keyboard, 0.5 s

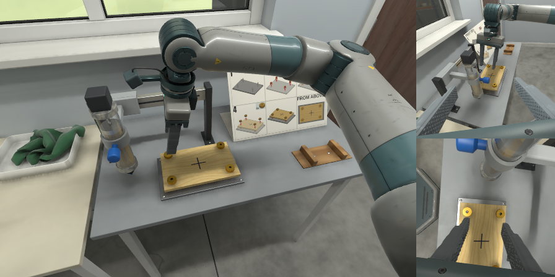R -99 384 394, -21 97 11, -18 -15 97, 61. L -384 182 181, 71 44 55, 62 0 -79, 110. Base. Head -14 44. Camera 573, 0 70 72, 100 0 0

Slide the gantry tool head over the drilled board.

R> a19 r34 s28 k1 e20 j3
